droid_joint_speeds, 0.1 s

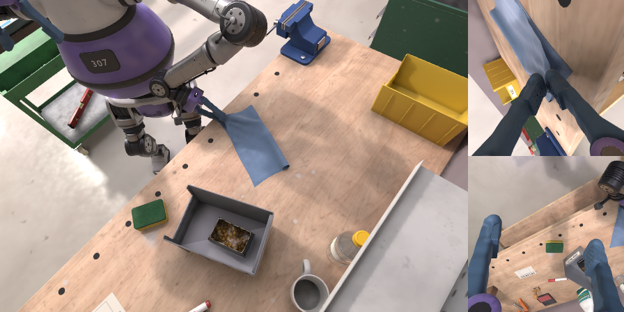R joints 127 5 -83 80 125 -105 82, 375 30 421, 0 0 -100, 0 100 0, 100. L joints 88 45 -133 131 -141 115 72, 356 378 36, 35 78 -52, -21 -47 -85, 2. Torso joints 281. Camera 896 475 783, -46 -7 -89, 6 99 -11

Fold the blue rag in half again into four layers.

[0.00, 0.00, 0.00, 0.00, 0.00, 0.00, 0.00, 0.00, -0.03, 0.00, 0.03, -0.04, 0.06, -0.10, -0.06, 0.96, 0.000]
